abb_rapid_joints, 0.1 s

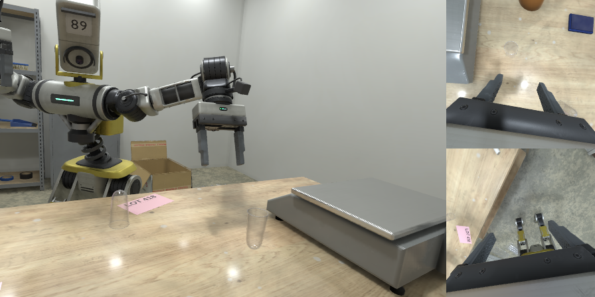R joints 115 0 -72 67 -72 115 -105, 401 45 280, 0 0 -100, 0 -100 0, 110. L joints 27 112 -27 87 98 -71 27, 365 636 160, 33 25 -91, 61 -79 0, 72. Torso joints 355. Camera 935 765 298, -96 -22 -19, -24 97 9
T_ROB_R: MoveAbsJ [115.4,-0.4,-72.3,66.6,-71.6,114.7,-104.8], vmax, fine, tool0;
T_ROB_R: g_MoveTo 110.0;
T_ROB_L: MoveAbsJ [27.0,111.6,-26.6,86.7,98.4,-70.6,26.5], vmax, fine, tool0;
T_ROB_L: g_MoveTo 72.2;
Set_torso [355.2];

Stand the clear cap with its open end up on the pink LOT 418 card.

T_ROB_R: MoveAbsJ [115.5,-0.5,-72.3,66.4,-71.6,114.8,-104.9], vmax, fine, tool0;
T_ROB_L: MoveAbsJ [21.3,108.1,-25.6,81.8,91.3,-63.7,32.8], vmax, fine, tool0;
